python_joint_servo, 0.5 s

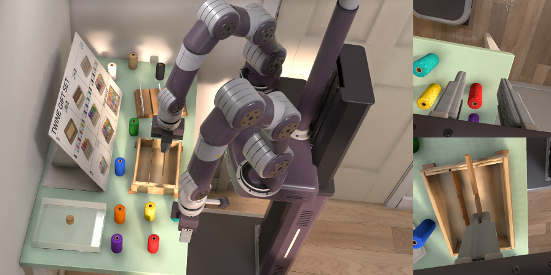R joints -38 26 23 112 -2 19 -52, 326 15 105, 1 -1 -100, -100 -2 -1, 2. L joints 33 6 32 132 -1 9 -33, 247 312 131, 0 0 -100, 0 100 0, 46. Torso joints 733. Base. Camera 335 1106 1522, -7 -63 -77, -99 -4 13
right.servo_j([-0.659, 0.460, 0.409, 1.947, -0.038, 0.324, -0.900])
right.gripper.move(0.002)
left.servo_j([0.579, 0.106, 0.566, 2.304, -0.011, 0.159, -0.569])
left.gripper.move(0.046)
torso.move(0.733)
base.move(0.000, 0.000, 0.000)

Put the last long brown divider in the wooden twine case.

right.servo_j([-0.692, 0.521, 0.428, 1.906, -0.017, 0.282, -0.872])
right.gripper.move(0.000)
left.servo_j([0.581, 0.107, 0.566, 2.304, -0.004, 0.159, -0.578])
